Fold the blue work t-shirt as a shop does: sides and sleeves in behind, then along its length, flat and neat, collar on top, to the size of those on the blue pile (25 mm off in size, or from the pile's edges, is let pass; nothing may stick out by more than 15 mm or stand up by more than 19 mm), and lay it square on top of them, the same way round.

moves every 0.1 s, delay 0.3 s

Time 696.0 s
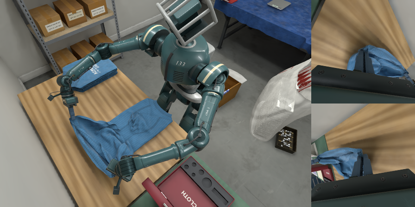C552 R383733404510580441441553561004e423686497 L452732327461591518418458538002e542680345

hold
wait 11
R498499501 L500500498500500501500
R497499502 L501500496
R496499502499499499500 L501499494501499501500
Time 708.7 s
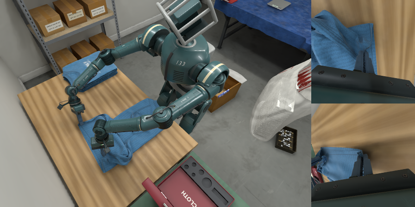C552 R386760411516581444441553561004e426696496 L429753360492597479404487477002e508683374

L501500499
hold
hold
hold
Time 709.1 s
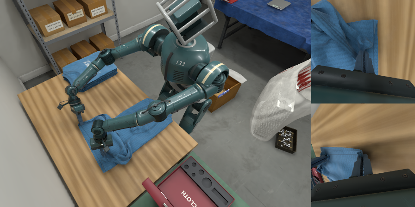C552 R386760411516581444441553561004e426696496 L428757361496597477405489472002e503686385

hold
L495500496500498504500
L491500492500496509500
L490501491500496511500
L490501491499496511500
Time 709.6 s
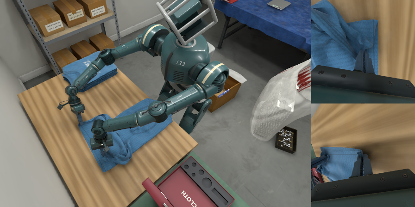C552 R386760411516581444441553561004e426696496 L428757361495597477405489472002e503686385

L489501492499496511500
L490501493500496511500
L494501495500497507500
hold
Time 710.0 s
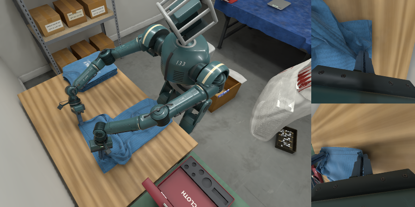C552 R386760411516581444441553561004e426696496 L425758357483596476409475467002e506687379

hold
hold
hold
L500499500499501500526
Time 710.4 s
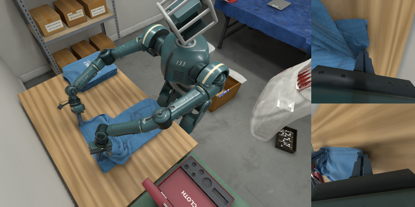C552 R386760411516581444441553561004e426696496 L422758356474593475413466464002e508687376

hold
hold
L500499500
hold
L500497500
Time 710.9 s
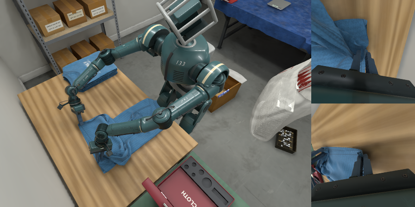C552 R386760411516581444441553561004e426696496 L422758356474593474413466465018e508687376

L501493501501499500500
L501489502
L501487502502499499500
L501486502502499499500
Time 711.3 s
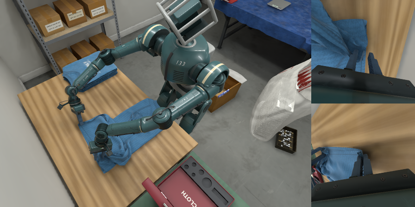C552 R386760411516581444441553561004e426696496 L422757356474593474413466465028e508687375

L502485502502499499500
L502486502502499499500
L501491501
hold
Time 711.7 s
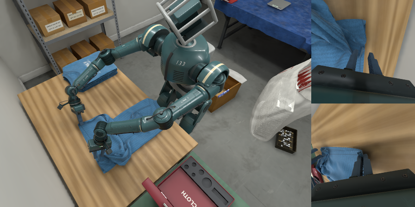C552 R386760411516581444441553561004e426696496 L422752356475594476413468462028e509684373

hold
hold
R501491497503500503500 L505495496503498500526
R503482494506501505500 L511489492506496501500
R505478492506501506500 L514486490507495501500
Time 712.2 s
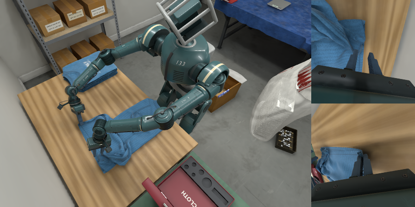C552 R386760411516581444441553561004e426696496 L423748357476595477413469461028e509682372

R507479490506501506500 L513486491506495500500
R508480489506501507500 L512486491506495500500
R510481487506501507500 L513486491506496500500
R511484484506501506500 L514487491506496500500
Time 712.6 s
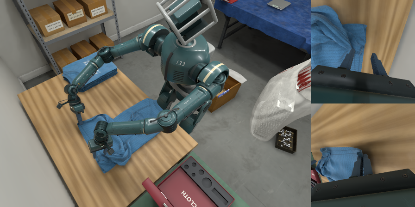C552 R387754409510585449438546564004e424692497 L427744354477596483416471455050e513680366

R512486482506501506500 L513486491506495500500
R514488481505501506500 L512486491506495500500
R515490481506501506500 L512486491507495500500
R516493480506501506500 L513487491507495500500
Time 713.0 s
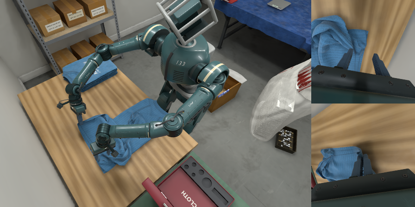C552 R391746403501590457436533569004e423685494 L432738350478597490419476447054e519677360

R516496479506501506500 L512488491506496500500
R516499479506501506500 L508492495503498500500
R515501479506501507500 L503497499501499500500
R516505480506501507500
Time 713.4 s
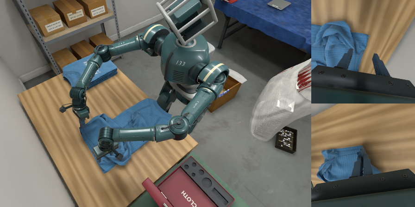C552 R397741394492593465434521572004e424681485 L438732346478598497423481439054e524675355

R515507480505501506500
R515510480506501506500
R514512481506501506500
R512515482506500506500
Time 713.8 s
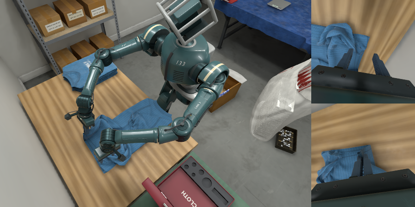C552 R404742385482595474434508574004e428679473 L440730345478598500425483436054e526675353

R510518484506501506500
R510519486506501506500
R509521488506501506500
R506522490506501506500
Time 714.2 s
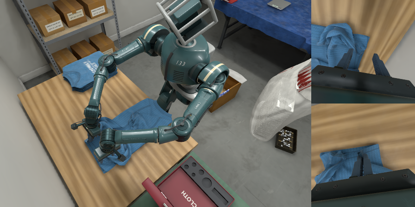C552 R410747377474595482434496575004e435680460 L440730345478598500425483436054e526675353

R504521491505500506500
R503513495503500504500
R501505499
hold
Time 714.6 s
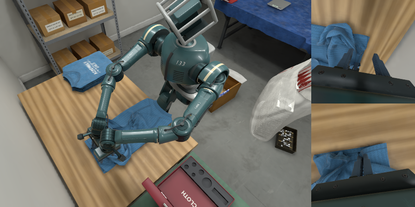C552 R413756372466594492436483575004e447685448 L440730345478598500425483436054e526675354

hold
hold
R500500499500500500524
R500501500
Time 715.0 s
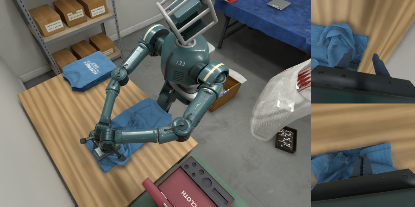C552 R414759371462593494437479575004e452687444 L440730345478598500425483436054e526675354

R501501500
hold
R500498500
R500497500
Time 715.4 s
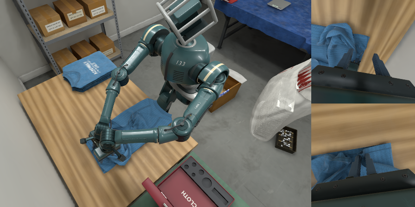C552 R414759370463593494437479575019e452687444 L440730345478598500425483436054e526675353

R500493500499498499500
R501488500499497498500
R501485501500497498500
R502484501500497498500
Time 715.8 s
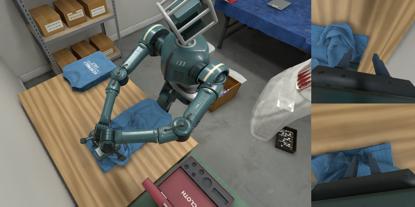C552 R414759370462592494437479575028e452687444 L440730345478598500425483436054e526675353

R502484500500497498500
R501484501500496498526
R499488503501491498500
R496492507502486499500
